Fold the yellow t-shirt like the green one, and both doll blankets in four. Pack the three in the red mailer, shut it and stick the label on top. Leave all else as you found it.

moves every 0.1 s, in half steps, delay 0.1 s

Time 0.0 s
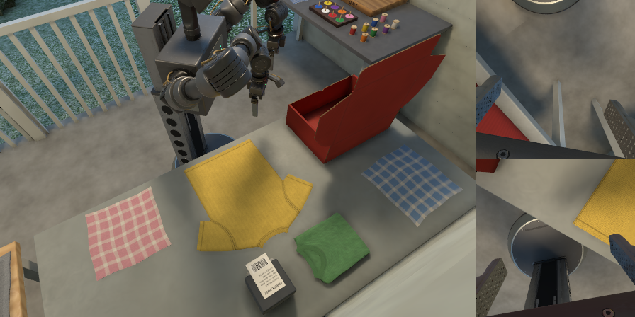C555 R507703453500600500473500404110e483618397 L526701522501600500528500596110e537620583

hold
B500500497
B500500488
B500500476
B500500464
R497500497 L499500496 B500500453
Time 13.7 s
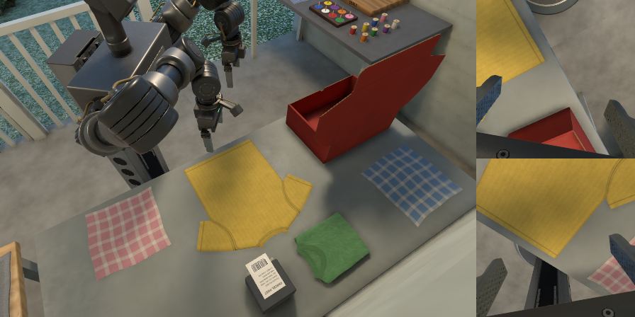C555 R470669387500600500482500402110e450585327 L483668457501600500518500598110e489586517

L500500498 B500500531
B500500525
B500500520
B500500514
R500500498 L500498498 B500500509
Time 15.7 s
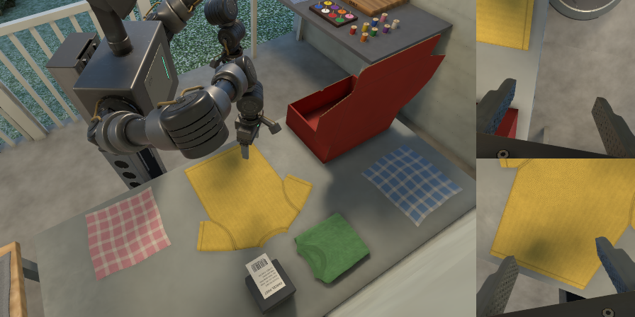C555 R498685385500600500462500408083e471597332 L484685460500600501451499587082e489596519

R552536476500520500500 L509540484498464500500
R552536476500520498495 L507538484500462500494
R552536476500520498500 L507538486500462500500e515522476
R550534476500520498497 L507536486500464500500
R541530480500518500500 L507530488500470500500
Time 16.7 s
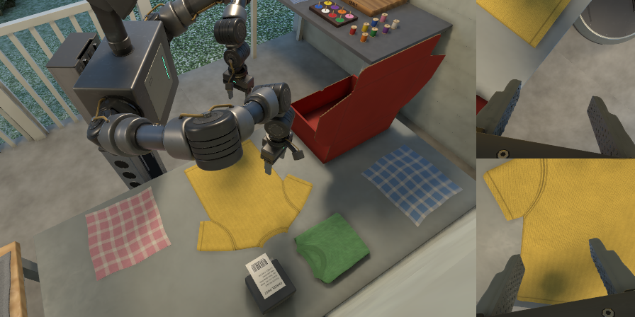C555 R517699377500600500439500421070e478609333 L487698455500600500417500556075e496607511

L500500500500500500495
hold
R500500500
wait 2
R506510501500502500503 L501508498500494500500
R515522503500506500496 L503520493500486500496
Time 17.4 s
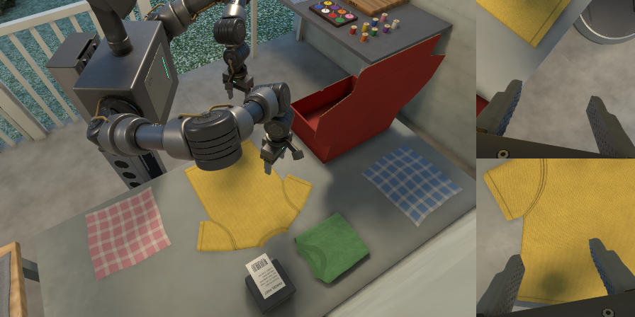C555 R517698377500600500439500421070e478608333 L487698455500600500417500556070e496607511

R528536506500510500500 L506536490500476500500
R536544506500510500490 L507546486500468500497
R538550505500512500500 L509550486500464500500
R536550506500512500497 L507550484500464500497
R537548508500512500500 L507548486500464500500
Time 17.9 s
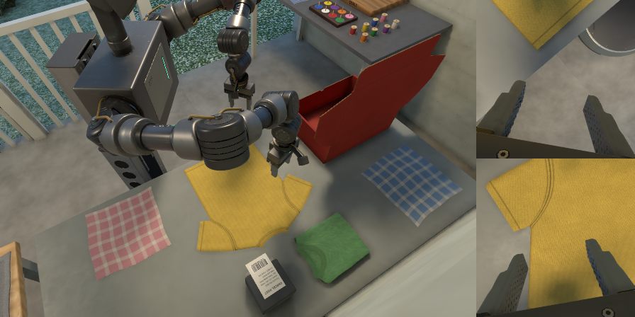C555 R523707378500600500434500425063e483615337 L488707452500600500407500538063e499614507

R537548508500512498500 L507550486500464500500
R539550507500512498500 L507550486500462500500
R538550505500512498495 L507550484500464500495
R537550508500512500500 L507548484500464500500
R537550508500512500497 L507550484500464498497
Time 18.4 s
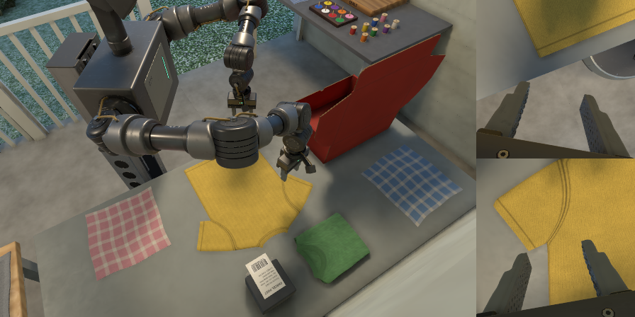C555 R533720379500600500426500433055e489625344 L490720448500600500400500507055e503625502

R537548508500512498500 L507548486500464498500e506536480
R538548505500512498497 L509550486500464500497
R538548505500512498500 L509550484500464500500
R539550507500512500500 L507550484500464500500
R537550508500512500500 L507550486500464498500
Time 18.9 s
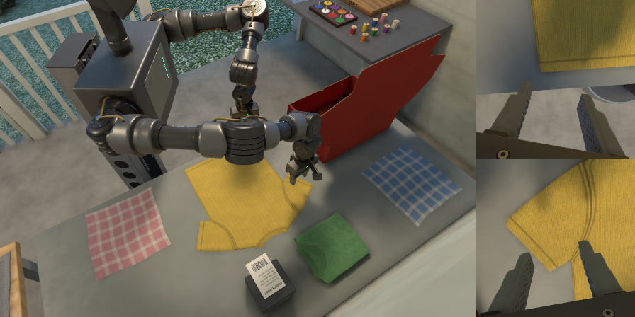C555 R542732381500600500419500441049e493636354 L492732444500600500403500476049e504636497

R537548508500512498496 L507548486500466498496
R530540505500510498500 L506540488500472500500
R521528503500508498500 L504528491500480500500
R511514502 L501514496500488500500
R504506501
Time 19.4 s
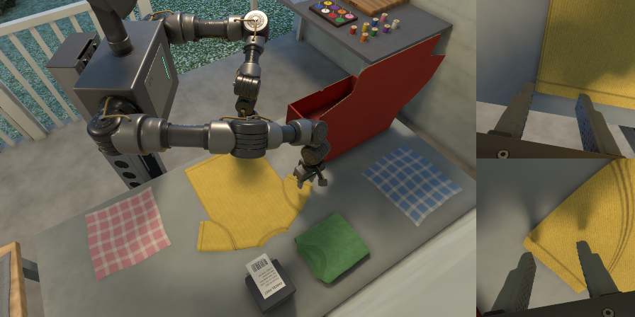C555 R550743383500600500414500449045e495648365 L494743441500600500413500451045e505645494

hold
L500500500
hold
R500500500 L500502500
R500504500 L498506500
R500510500 L496510501500500498503
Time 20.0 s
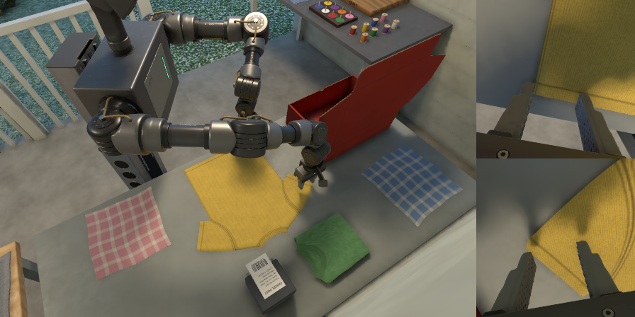C555 R551744383500600500414500449045e495649366 L494744441500600500414500449045e505646494

R501516498 L494516499
R501520498 L494518499500500500493
R501520498 L494520499
R501518498 L494518501498500500492
R502512500 L496514501
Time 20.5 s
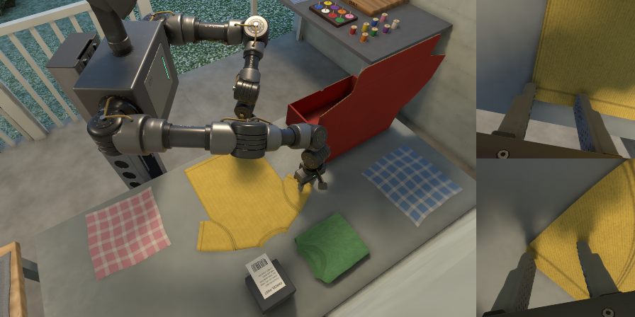C555 R551748382500600500414500449045e495652368 L492748441500600500414500449040e504649493

R500508500 L499508502
R500504500 L498504500
hold
hold
L500500500
hold
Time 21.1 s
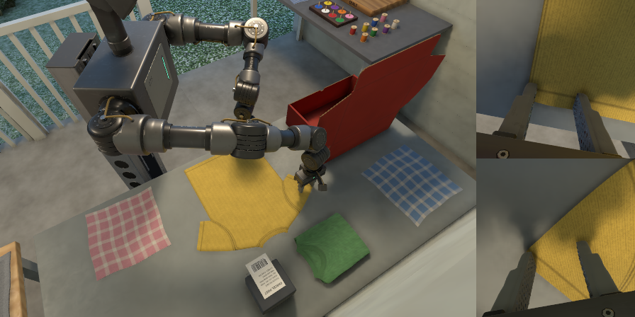C555 R551749382500600500414500449045e495654369 L492750441500600499414500449040e504651494

R500502500 L500502500
R500504500 L500506500
R500506500 L500508500
R500506500 L500508500
R500508500 L500508500
R500508500
